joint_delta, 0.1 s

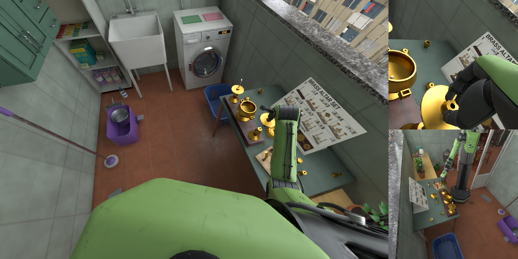R joints 16 19 98 -78 30, 571 -321 296, 7 -2 -100, 87 -49 7, 13, tips 15 34 124, 24 62 124, 6 63 125, -10 43 56. Torso joints 850. Base. Camera 114 11 886, 47 9 -88, 18 -98 0

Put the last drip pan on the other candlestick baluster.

R493499497516500487t503521492i498490496m500491497r500500500
